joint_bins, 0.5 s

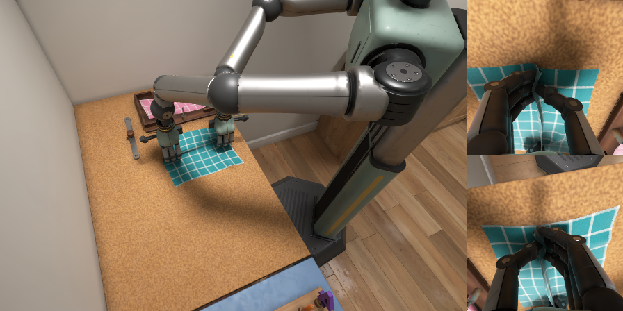R joints 81 -6 -117 73 -62 -1 46, 475 72 19, 0 1 -100, -58 82 1, 0, tips 0 -12 145, 23 -1 144, 0 5 147, -23 -3 145. L joints 82 11 -124 46 -59 17 -102, 649 187 17, -1 2 -100, 57 -82 -2, 0, tips 0 -7 140, 23 -24 146, 0 -25 146, -23 -22 146. Torso joints 793. Base. Camera 309 762 903, 10 -58 -81, -96 -26 7

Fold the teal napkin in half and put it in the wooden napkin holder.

129 128 129 129 127 128 129 47 128 112 131 128 144 130 128 147 131 128 147 131 133 132 122 139 134 129 136 47 128 152 133 128 128 129 128 128 129 128 128 129 128 128 128 128
